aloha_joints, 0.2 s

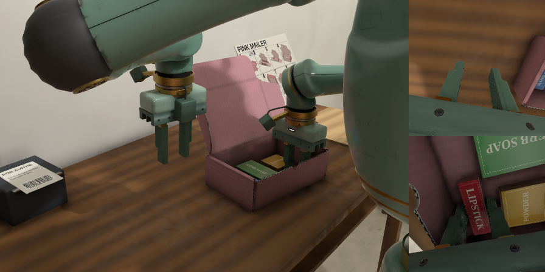R joints 43 6 -78 88 75 -111 11, 337 30 22, -1 0 -100, 99 17 -1, 29. L joints 31 70 -49 126 92 -101 92, 335 326 135, 4 2 -100, 17 -99 -1, 36. Torso joints 390. Base. Camera -317 619 463, 81 -44 -38, -48 -88 0
[0.548, 1.214, -0.863, 2.205, 1.598, -1.762, 1.600, 0.33, 0.744, 0.102, -1.356, 1.529, 1.302, -1.937, 0.199, 0.26, 0.390, 0.000, 0.000, 0.000]

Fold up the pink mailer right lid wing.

[0.548, 1.214, -0.863, 2.205, 1.598, -1.762, 1.601, 0.33, 0.766, 0.112, -1.349, 1.582, 1.358, -2.000, 0.254, 0.26, 0.390, 0.000, 0.000, 0.000]
